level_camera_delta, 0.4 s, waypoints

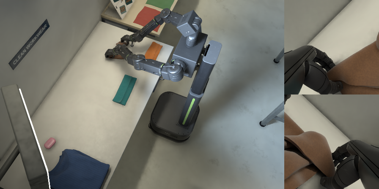R -105 1823 1544, -19 98 11, -86 -22 47, 32, tips 13 16 105, 18 60 105, 3 61 105, -10 61 102, -23 62 92. L -220 1825 1401, -7 100 3, 92 8 -39, 30, tips 13 -17 105, 17 -60 105, 4 -60 105, -10 -60 102, -23 -62 92. Base. Camera 2641, 3 87 49, 100 -3 0

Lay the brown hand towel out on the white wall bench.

R499502501500500500472t502521495i499488497m500494498r500492500l500493500 L499502501500500500473t501482496i500510498m500506499r500507500l500506500 B500500500
